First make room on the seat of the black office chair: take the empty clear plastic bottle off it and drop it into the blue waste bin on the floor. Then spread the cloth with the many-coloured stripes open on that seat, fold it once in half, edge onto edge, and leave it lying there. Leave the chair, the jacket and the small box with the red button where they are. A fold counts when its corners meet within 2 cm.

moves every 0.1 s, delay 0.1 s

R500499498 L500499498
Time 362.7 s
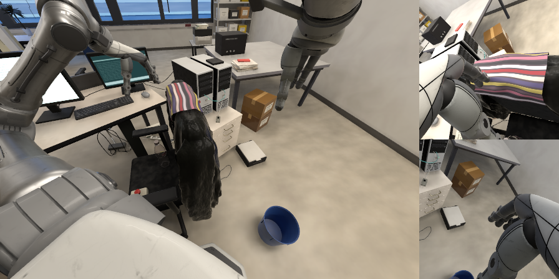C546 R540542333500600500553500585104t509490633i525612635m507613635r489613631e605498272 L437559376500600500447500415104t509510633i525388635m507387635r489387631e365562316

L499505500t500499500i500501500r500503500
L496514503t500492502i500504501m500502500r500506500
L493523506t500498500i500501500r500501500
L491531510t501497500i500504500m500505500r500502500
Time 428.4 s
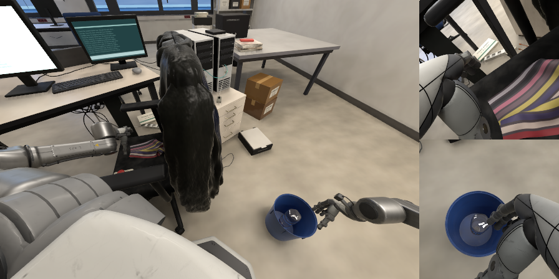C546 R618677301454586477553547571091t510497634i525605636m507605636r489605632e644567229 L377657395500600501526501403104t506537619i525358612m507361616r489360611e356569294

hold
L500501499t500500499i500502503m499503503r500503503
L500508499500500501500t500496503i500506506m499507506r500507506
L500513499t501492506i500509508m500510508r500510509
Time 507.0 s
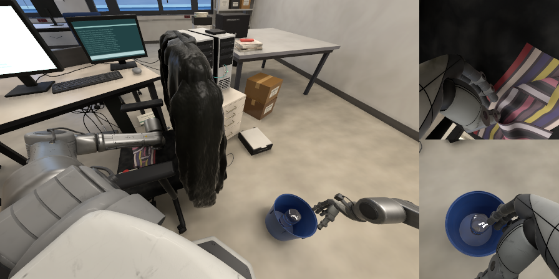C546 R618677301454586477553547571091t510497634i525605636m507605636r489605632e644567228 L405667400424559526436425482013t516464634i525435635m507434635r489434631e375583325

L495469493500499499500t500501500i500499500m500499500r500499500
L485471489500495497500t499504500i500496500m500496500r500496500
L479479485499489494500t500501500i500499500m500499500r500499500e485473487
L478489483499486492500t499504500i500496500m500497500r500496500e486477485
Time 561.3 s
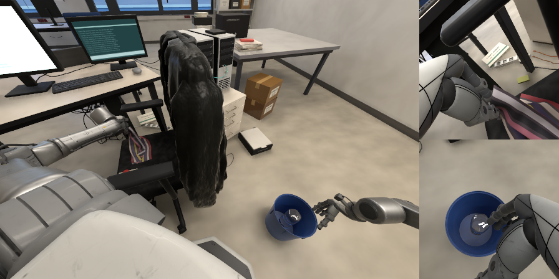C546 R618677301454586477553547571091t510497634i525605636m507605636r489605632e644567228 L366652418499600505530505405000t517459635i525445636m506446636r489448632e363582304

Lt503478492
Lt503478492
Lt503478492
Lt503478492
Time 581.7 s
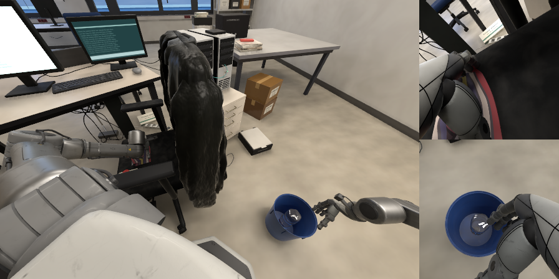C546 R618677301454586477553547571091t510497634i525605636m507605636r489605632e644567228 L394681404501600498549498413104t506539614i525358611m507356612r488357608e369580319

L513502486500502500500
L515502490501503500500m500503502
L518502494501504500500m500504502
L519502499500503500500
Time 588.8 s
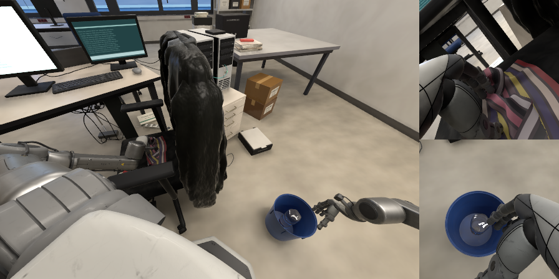C546 R618677301454586477553547571091t510497634i525605636m507605636r489605632e644567228 L399673401491596525529527408049t513482634i524417635m506417636r489415631e364581309

L500502500501500499500
L500503500
L500503499
hold
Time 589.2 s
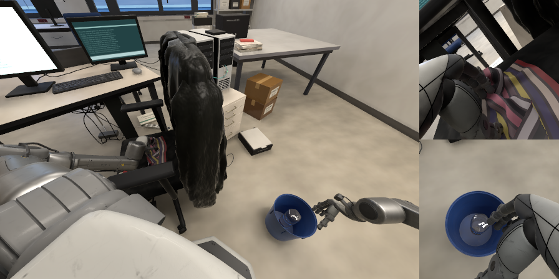C546 R618677301454586477553547571091t510497634i525605636m507605636r489605632e644567229 L399673402492596526530527408049t513482634i524417635m506417636r489415631e364582309

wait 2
L500502500500500500500t500502501i500498501m500497500r500498500
L500501502499500500500t499505501i500496501m500496500r500497500
L499502503498500499500t499504501i500498500m500498500r500499500
L499502504497500499500t499507500i500496500m500497500r500497500
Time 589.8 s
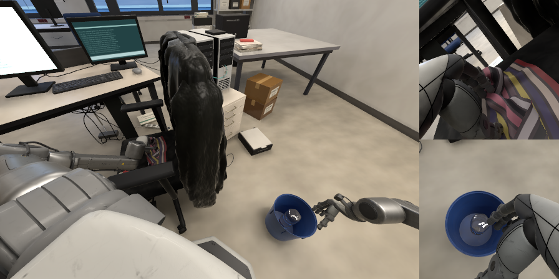C546 R618677301454586477553547571091t510497634i525605636m507605636r489605632e644567229 L399673402492597524530526408053t513483634i524414636m506414636r489414631e365582309

L499502504497500499500t499504500i500499500m500499500r500499500
L499501504498500499500t499507500i500496500m500496500r500496500
L499501504498500499500t499504500i500499500m500498500r500498500
L499502504498500499500t499506499i500495500m500495500r500495500
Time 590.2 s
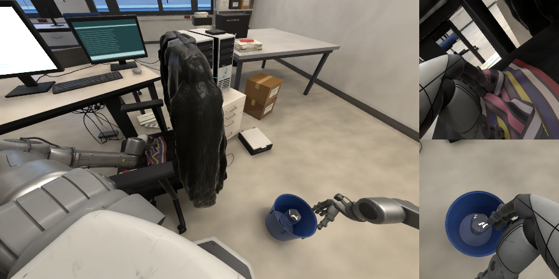C546 R618677301454586477553547571091t510497634i525605636m507605636r489605632e644567229 L398674404493598520530521407060t512488634i524412636m506412636r489412631e365580312

L499502504498500499500i500497500m500497500r500497500
L499502504498500499500t499507499i500494500m500494500r500494500
L499502504498500499500t499504500i500498500m500497500r500498500
L499502504498500499500t499506500i500495500m500495500r500495500
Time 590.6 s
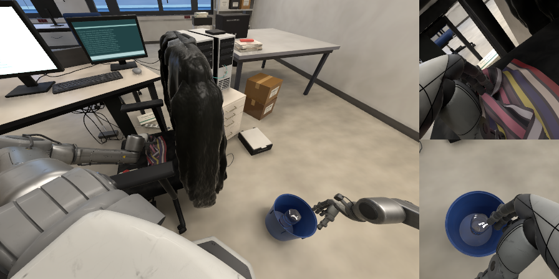C546 R618677301454586477553547571091t510497634i525605636m507605636r489605632e644567229 L398674405495599516530517406071t511494633i525408636m507408635r489407631e366579314

L499503503498500499500t499504500i500497500r500497500
L500503503498500500500t499506500i500494500m500494500r500494500
L500503503498500500500t499503500i500497500m500497500r500497500
L499503504499500499500t499506500i500494500m500495500r500495500
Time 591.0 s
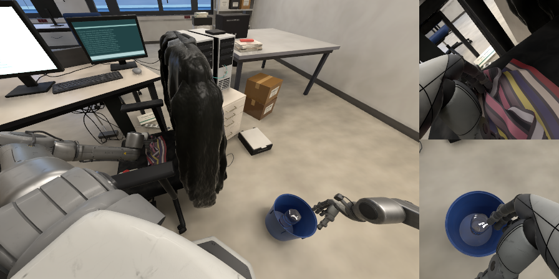C546 R618677301454586477553547571091t510497634i525605636m507605636r489605632e644567229 L398674407496599511530512405083t510501633i525402636m507401635r488401632e367578316

L499503504499500499500
L499503503499500500500t499506499i500492499m500494500r500494500
L499504503499500500500
L499504503499500500500t499506499i500494500m500493500r500494500
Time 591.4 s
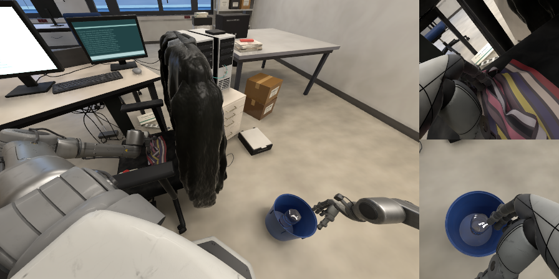C546 R618677301454586477553547571091t510497634i525605636m507605636r489605632e644567229 L397675409498600508530509405094t509506633i525396636m507397636r488396632e368577318

L499503503t500503500i500499500m500496500r500497500
L499503503500500500500t499504499i500498500m500493500r500494499
L499504503499500499500t500502499i500499500m500495499r500496499
L499504503t499504498i500496498m500495498r500494498
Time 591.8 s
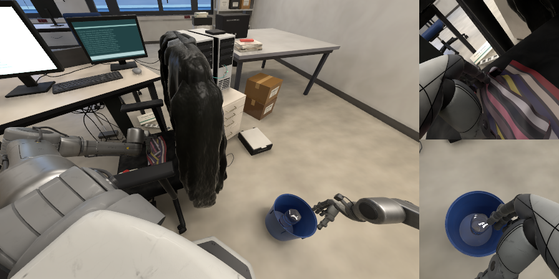C546 R618677301454586477553547571091t510497634i525605636m507605636r489605632e644567229 L397675411498600506530506405104t508512632i525390635m507389636r488389632e369577320

L500503503500500500500t500502499i500497499m500498499r500498499
L500503503t500503498i500493497m500494498r500496498
L499503503500500500500t500501499r500498499
L499504503t500503497i500494496m500491496r500495497
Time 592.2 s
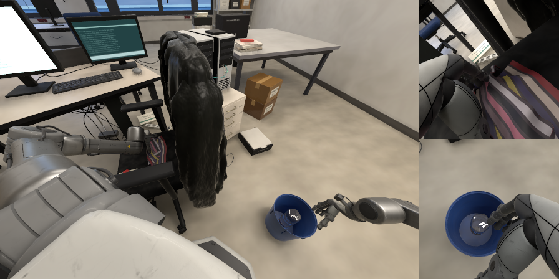C546 R618677301454586477553547571091t510497634i525605636m507605636r489605632e644567229 L397676413499600504530504405104t508517630i525386634m507386634r488385630e370578321

L499504504500500500500t500500499i500499499m500494497r500498499
L499505504t500501497i500497498m500491495r500496498
L499505504t500503497i500495497m499489494r500495497
L499505503t499507496i500492494m499485491r500492494
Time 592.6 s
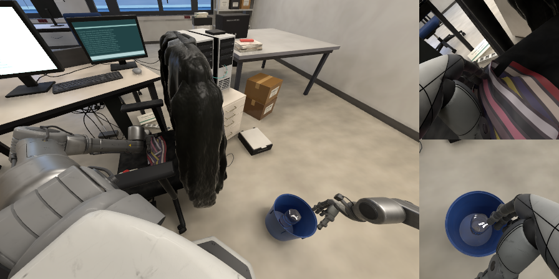C546 R618677301454586477553547571091t510497634i525605636m507605636r489605632e644567229 L396677415499600503530503405104t508521627i525381631m507381630r488380627e371579322

L499505504t499505497i500497498m500496498r500497498
L499505505501500500500t499509496i500496497m500501500r500496497
L499506505t499509496i500498499m501503502
L499505504t498514493i500495496m500498498r500495496
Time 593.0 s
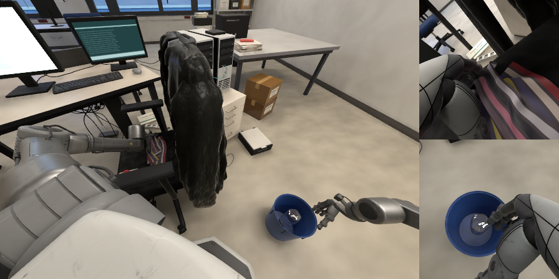C546 R618677301454586477553547571091t510497634i525605636m507605636r489605632e644567229 L396678416500600501530501405104t508521626i525374626m506370625r488374623e372579324

L499504502t499513486i500493494m500494495r501493494
L500503500t499513485i500490491m500491492r501492493
L500502499t499515484i500489491m500490491r500492493
Lt498523482i500492492m500492492r500492493
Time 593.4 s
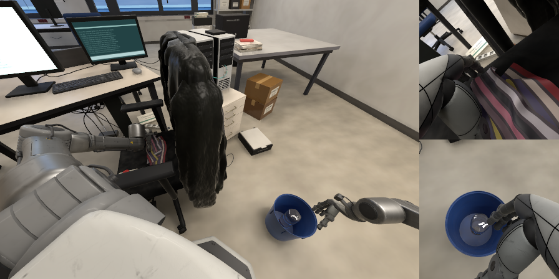C546 R618677301454586477553547571091t510497634i525605636m507605636r489605632e644567229 L396678417500600500530500405104t508518626i525366619m506365620r489365616e373579325

Lt498520483r500494494
Lt499513484
Lt499508493
Lt499507495
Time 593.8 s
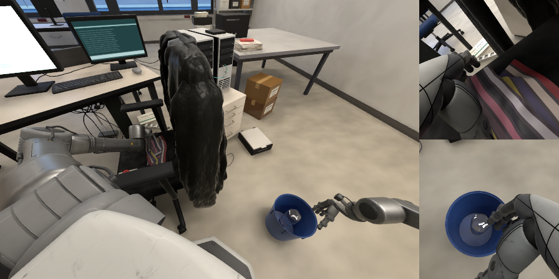C546 R618677301454586477553547571091t510497634i525605636m507605636r489605632e644567228 L396679417499600502530502405104t506533619i525358612m506357612r489357608e373580323

hold
Lt500503498
L500497499
L500491498
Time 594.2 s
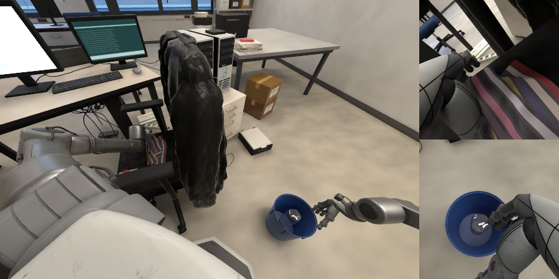C546 R618677301454586477553547571091t510497634i525605636m507605636r489605632e644567228 L396679417499600503531503405104t506539615i525358611m506357612r489357608e373581323

L499484496
L498477493500501500500
L497473492500503500500t500499500i500501502m500502502r500502502
L493473490500506500500t500496502i500505505m500505505r500505505
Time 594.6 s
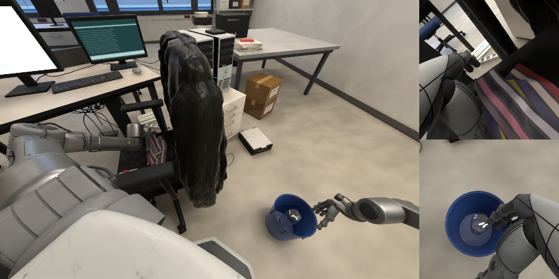C546 R618677301454586477553547571091t510497634i525605636m507605636r489605632e644567228 L396673416499600503530503405104t506539615i525358611m506357612r489357608e371575322

L489476488499509500500t501493505i500508508m500508508r500508508
L484479487499512499500t500493508i500510509m500510509r500510509
L480481486499515499500t501490508i500511509m500511509r500511509
L480482486499516500500t501488506i500511508m500511508r500511508
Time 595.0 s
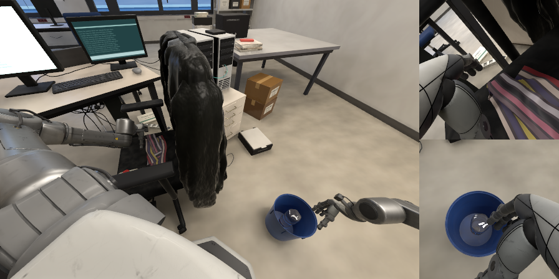C546 R618677301454586477553547571091t510497634i525605636m507605636r489605632e644567228 L391663411499600502517502402104t506532621i525366620m506366620r489365616e366560319

L480483485499516500500t501488505i500511508m500511508r500510508
L483486486499514500500t501492503i500511507m500511507r500510507
L486488489499512499500i500511507m500511507r500511506
L491492493500507499500t500499500i500511505m500510504r500511504
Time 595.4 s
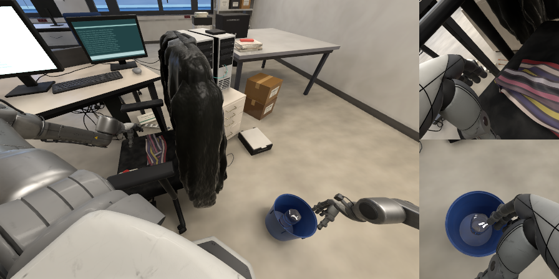C546 R618677301454586477553547571091t510497634i525605636m507605636r489605632e644567228 L383656405499600501494501400104t508518629i525380631m506380631r489379627e364549315

Lt500497502i500511503m500510502r500511502
Lt501494503i500511501m500511500r500510501
Lt501491504i500506499m500511500r500510500
Lt501490502m500510500r500510500
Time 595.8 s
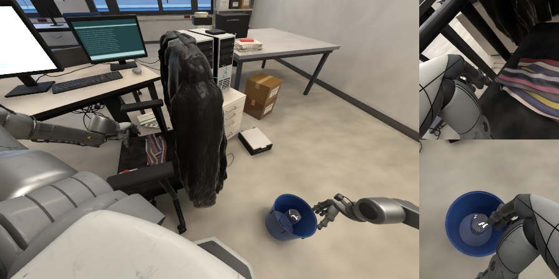C546 R618677301454586477553547571091t510497634i525605636m507605636r489605632e644567228 L381654404500600501487501401103t508514631i525396637m506394635r489394631e363548313

Lt502490501i500505499m500510500r500510500
Lt501491500i500507499m500510500r500510500
Lt501492500i500509500m500510500r500505500
Lt501491500i500505500m500505500r500505500
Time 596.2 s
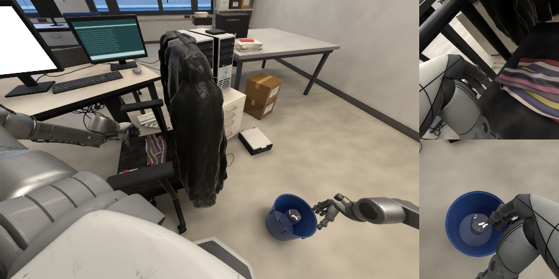C546 R618677301454586477553547571091t510497634i525605636m507605636r489605632e644567228 L381654404500600501488501401079t510501634i524404635m506408635r489407631e363548313

Lt502490500i500505500m500503500r500505500
Lt502490500i500505500
Lt501495500
Lt501495500
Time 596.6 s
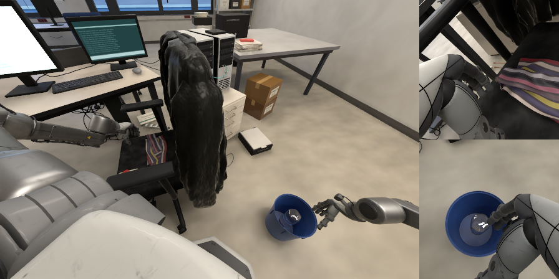C546 R618677301454586477553547571091t510497634i525605636m507605636r489605632e644567228 L380654404500600501488501401060t512489634i524412635m506414635r489413631e363548313

Lt500494500i500503500m500502500
Lt500498500i500501500m500501500
Lt500499500
Lm500499500e498505497
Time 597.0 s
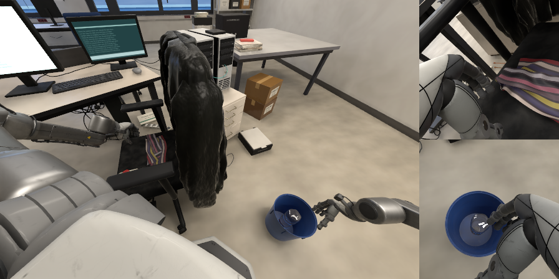C546 R618677301454586477553547571091t510497634i525605636m507605636r489605632e644567228 L380654404500600501488501401052t513484634i524415635m506415635r489414631e363548313

Le495509491
Le495514491
L500499499e494516489
Le494520488
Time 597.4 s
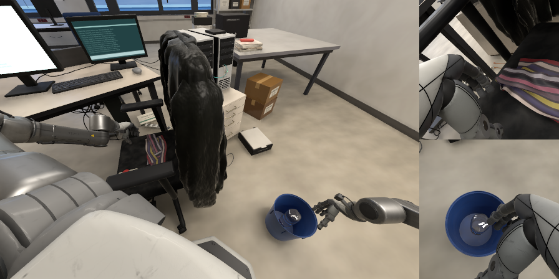C546 R618677301454586477553547571091t510497634i525605636m507605636r489605632e644567228 L380654404500600501488501401053t513484634i524415635m506414635r489414631e361551310

Le494526486
Le494533481
Le496541480
Le500549480
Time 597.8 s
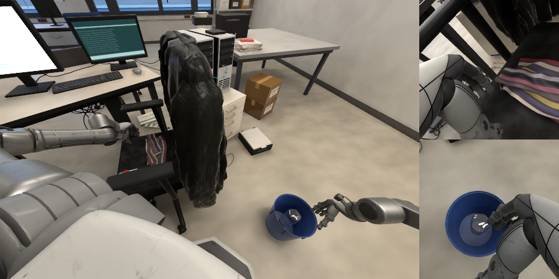C546 R618677301454586477553547571091t510497634i525605636m507605636r489605632e644567228 L380655404500600501488501401053t513484634i524415635m506414635r489414631e358563303

Le503543483
L500499499
hold
hold
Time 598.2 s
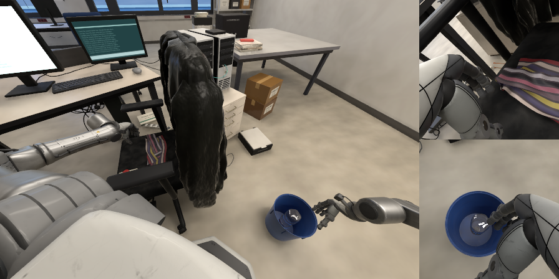C546 R618677301454586477553547571091t510497634i525605636m507605636r489605632e644567228 L381654404501600501488501401053t513484634i524415635m506414635r489414631e358578296

L502499498501505500500t500499500i500501500m500501500r500501500e500498501
L504500497501511500500t501496500i500504500m500504500r500504500
L506501497501515500500t501493500i500508500m500508500r500508500
L507500497502517500500t502490500i500510500m500510500r500510500
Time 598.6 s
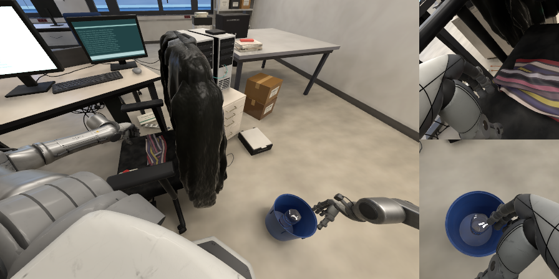C546 R618677301454586477553547571091t510497634i525605636m507605636r489605632e644567228 L381655403500600502480502402050t513482634i524416635m506416635r489415631e358576296

L507500496502518500500t502490501i500511500m500510500r500511500
L507501495501518500500t501491501i500505500m500510500r500510500
L507501496501518500500t501496500i500505500m500505500r500505500
L507500496502518500500t501497500i500504500m500504500r500503500
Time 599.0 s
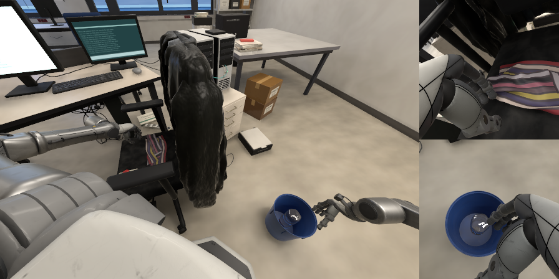C546 R618677301454586477553547571091t510497634i525605636m507605636r489605632e644567228 L384656402501600504454504411026t515471635i524429636m506429635r489429631e358566302

L507500496501518499500t500498499i500502499m500501499
L507501496501518499500t501489497i500505498m500503499
L508501496501519500500t500498500i500501500m500501500
L508501495501519500500t500496499i500502500m500501500
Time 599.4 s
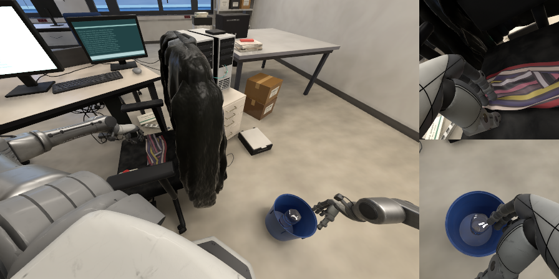C546 R618677301454586477553547571091t510497634i525605636m507605636r489605632e644567228 L388657401503600506432506427016t516465633i524433634m506432635r489432631e359573302

L507501496501518500500t500490497i499506499m500503499
L507501496502518500500t499502500i500499500m500499500
L507501496502518500500t499506502i501497501m500499501
L507501496501519500500
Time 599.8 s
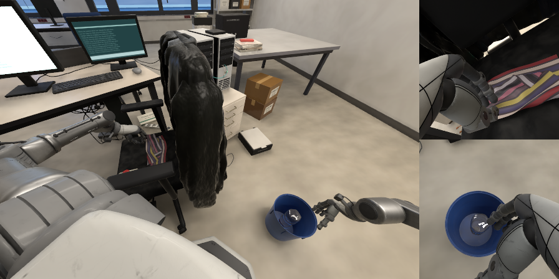C546 R618677301454586477553547571091t510497634i525605636m507605636r489605632e644567228 L391658399504600508414508450006t517458632i524437634m506434634r489432631e362581303

L507501497501518500500
L507501497501518500500
L507501496501518500500
L507501496501518500500
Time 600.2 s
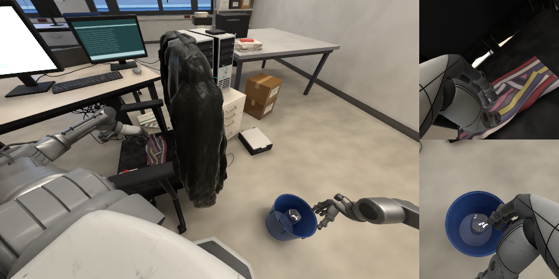C546 R618677301454586477553547571091t510497634i525605636m507605636r489605632e644567228 L394659398507599509404509472017t516466634i525433635m506433635r489432631e366585308

L507501496501518500500
L507501496501518500500
L507501496501518500500
L507501496501518500500
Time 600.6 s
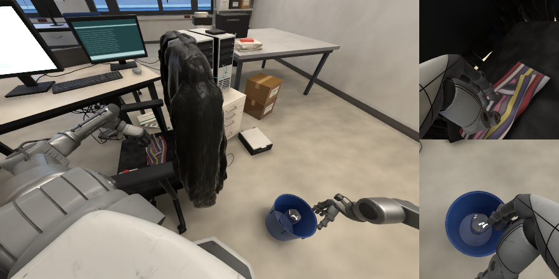C546 R618677301454586477553547571091t510497634i525605636m507605636r489605632e644567228 L397660396510599509401510504017t516466634i525433635m506433635r489432631e370588314

L507501497501518500500
L507503496501518500500e512502517
L506511497501515501500
L504519497501512501500
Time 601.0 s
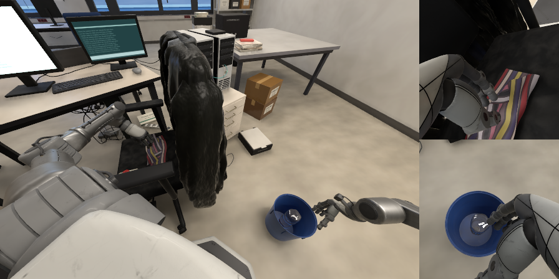C546 R618677301454586477553547571091t510497634i525605636m507605636r489605632e644567228 L400661395513599508406510531017t516466634i525433635m506433635r489432631e375590320

L503521498501507500500
L501517499
L500509499
hold
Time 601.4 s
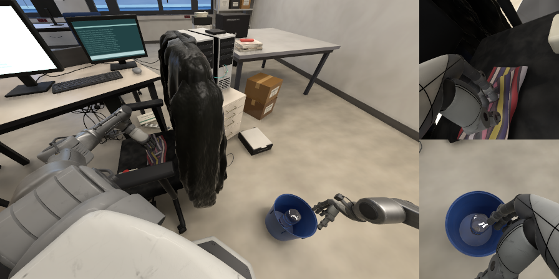C546 R618677301454586477553547571091t510497634i525605636m507605636r489605632e644567228 L402669395514599507410509542017t516466634i525433635m506433635r489432631e380594324

hold
hold
L500502499
L500506499
L501507499
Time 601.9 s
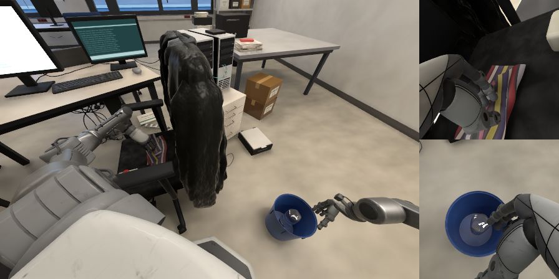C546 R618677301454586477553547571091t510497634i525605636m507605636r489605632e644567228 L401671395513599507410509542017t516466634i525433635m506433635r489432631e380595324

L501506499
L500503499500500500500
hold
hold
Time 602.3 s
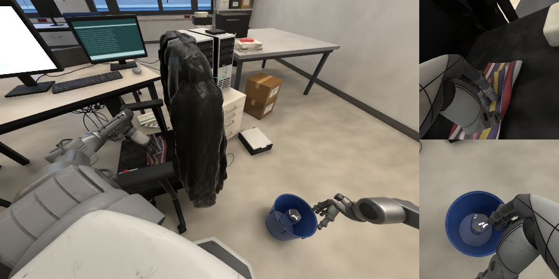C546 R618677301454586477553547571091t510497634i525605636m507605636r489605632e644567228 L401674394513599507410509542017t516466634i525433635m506433635r489432631e382597325

hold
L501500499
L501501500
hold
Lt500501500
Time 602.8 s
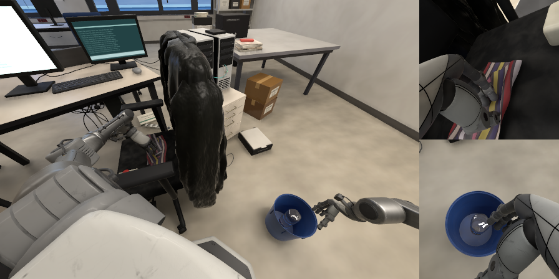C546 R618677301454586477553547571091t510497634i525605636m507605636r489605632e644567228 L402675395513599507410509542016t516465634i525433635m506433635r489432631e382597325

L500500499
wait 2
Lt499504501i500498500m500498500r500498500
L502500499500496500500t499505501i500497500m500497500r500497500
L503500498501491501500i500498500m500498500r500499500
L504500498501490501500t499509500i500496500m500496500r500496500
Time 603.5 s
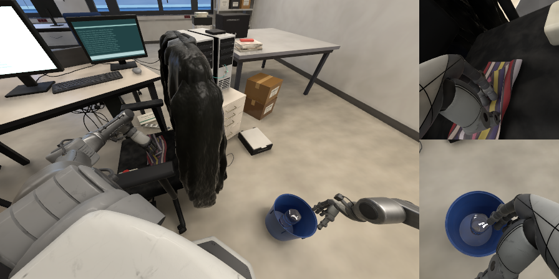C546 R618677301454586477553547571091t510497634i525605636m507605636r489605632e644567228 L402675395513599507409509541018t516466634i525432635m506432635r489431631e382597325

L504500498500492501500t499506500i500499500m500499500r500499500
L504500499500493500500t499508500i500496500m500496500r500496500
L504500499500494499500i500498500m500498500r500498500
L503499499500495497500t499509500i500495500m500495500r500495500
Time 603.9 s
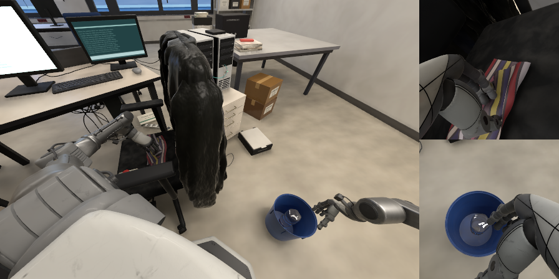C546 R618677301454586477553547571091t510497634i525605636m507605636r489605632e644567228 L403675394510599509404507528028t515472634i525428635m506428635r489427631e378597320

L502499499499495494500t499506500i500498500m500498500r500498500
L501499499498496491500t499508500i500495500m500495500r500496500
L501499499498497490500i500497500m500497500
L502499499498497491500t499509500i500494500m500494500r500495500
